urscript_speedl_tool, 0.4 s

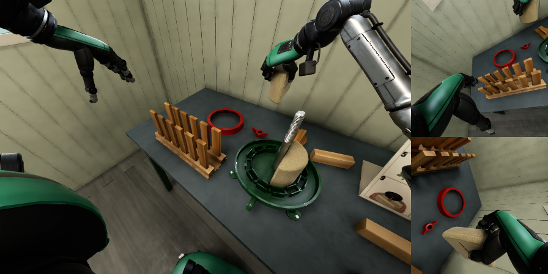R 237 210 489, 37 82 44, -81 5 59, 49, tips 14 8 125, 22 71 125, 4 74 126, -12 76 122, -27 74 109. L -251 146 351, 0 100 0, -39 0 -92, 96, tips 15 12 123, 21 -106 124, 4 -106 125, -13 -107 122, -28 -104 102. Base. Camera 519, -5 70 71, 100 7 0

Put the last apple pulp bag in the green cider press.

speedl(in_tool([0.120, -0.001, -0.088, 0.00, 0.00, 0.00]), a=5) # right
rq_move(163) # right
set_thumb([0.000, 0.000, 0.000]) # right
set_index([0.000, 0.000, 0.000]) # right
set_middle([0.001, -0.002, -0.003]) # right
set_ring([0.000, 0.000, 0.000]) # right
set_little([-0.002, -0.001, -0.001]) # right
speedl(in_tool([0.000, 0.000, 0.000, 0.00, 0.00, 0.00]), a=5) # left
rq_move(0) # left
set_thumb([0.000, 0.000, 0.000]) # left
set_index([0.000, 0.000, 0.000]) # left
set_middle([0.000, 0.000, 0.000]) # left
set_ring([0.000, 0.000, 0.000]) # left
set_little([0.000, 0.000, 0.000]) # left
set_base([0.000, 0.000, 0.000])
